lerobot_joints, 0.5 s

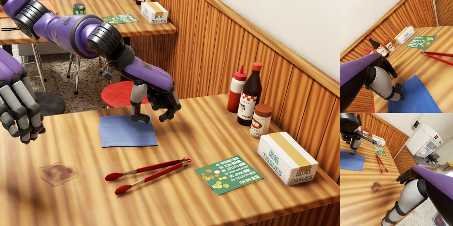R joints 65 24 -63 110 33 -99 66, 759 -87 217, 0 0 -100, 100 0 0, 168, tips 26 -18 216, 37 182 218, 7 183 219, -22 184 213, -49 181 180. L joints 49 14 -34 69 -1 -82 57, 999 344 45, 6 4 -100, -84 -55 -7, 13, tips 29 -54 196, 30 -110 198, 11 -76 130, -17 -70 116, -37 -68 105. Torso joints 482. Camera 1494 -810 856, -30 80 -53, 91 40 8
{"right_j1.pos": 64.5, "right_j2.pos": 23.8, "right_j3.pos": -62.8, "right_j4.pos": 110.0, "right_j5.pos": 33.0, "right_j6.pos": -99.0, "right_j7.pos": 66.1, "right_grip.pos": 100, "right_thumb_x.pos": 26.1, "right_thumb_y.pos": -18.5, "right_thumb_z.pos": 216.2, "right_index_x.pos": 36.9, "right_index_y.pos": 182.3, "right_index_z.pos": 218.3, "right_middle_x.pos": 6.9, "right_middle_y.pos": 183.1, "right_middle_z.pos": 219.3, "right_ring_x.pos": -21.9, "right_ring_y.pos": 183.8, "right_ring_z.pos": 212.8, "right_little_x.pos": -49.1, "right_little_y.pos": 180.7, "right_little_z.pos": 180.0, "left_j1.pos": 49.4, "left_j2.pos": 13.7, "left_j3.pos": -33.9, "left_j4.pos": 69.2, "left_j5.pos": -0.8, "left_j6.pos": -81.7, "left_j7.pos": 57.2, "left_grip.pos": 8, "left_thumb_x.pos": 29.3, "left_thumb_y.pos": -53.9, "left_thumb_z.pos": 195.6, "left_index_x.pos": 30.1, "left_index_y.pos": -109.9, "left_index_z.pos": 198.0, "left_middle_x.pos": 11.0, "left_middle_y.pos": -76.0, "left_middle_z.pos": 129.9, "left_ring_x.pos": -17.3, "left_ring_y.pos": -70.1, "left_ring_z.pos": 115.6, "left_little_x.pos": -36.9, "left_little_y.pos": -68.3, "left_little_z.pos": 104.7, "t1.pos": 481.7}

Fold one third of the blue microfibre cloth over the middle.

{"right_j1.pos": 64.5, "right_j2.pos": 23.8, "right_j3.pos": -62.8, "right_j4.pos": 110.0, "right_j5.pos": 33.0, "right_j6.pos": -99.0, "right_j7.pos": 66.1, "right_grip.pos": 100, "right_thumb_x.pos": 26.1, "right_thumb_y.pos": -18.5, "right_thumb_z.pos": 216.2, "right_index_x.pos": 36.9, "right_index_y.pos": 182.3, "right_index_z.pos": 218.3, "right_middle_x.pos": 6.9, "right_middle_y.pos": 183.1, "right_middle_z.pos": 219.3, "right_ring_x.pos": -22.0, "right_ring_y.pos": 183.8, "right_ring_z.pos": 212.8, "right_little_x.pos": -49.1, "right_little_y.pos": 180.7, "right_little_z.pos": 180.0, "left_j1.pos": 47.6, "left_j2.pos": 13.5, "left_j3.pos": -33.9, "left_j4.pos": 67.5, "left_j5.pos": -2.0, "left_j6.pos": -79.0, "left_j7.pos": 58.5, "left_grip.pos": 8, "left_thumb_x.pos": 29.2, "left_thumb_y.pos": -54.1, "left_thumb_z.pos": 195.5, "left_index_x.pos": 29.8, "left_index_y.pos": -109.9, "left_index_z.pos": 198.0, "left_middle_x.pos": 10.8, "left_middle_y.pos": -76.1, "left_middle_z.pos": 130.6, "left_ring_x.pos": -17.5, "left_ring_y.pos": -71.0, "left_ring_z.pos": 115.8, "left_little_x.pos": -36.4, "left_little_y.pos": -68.3, "left_little_z.pos": 104.8, "t1.pos": 481.6}
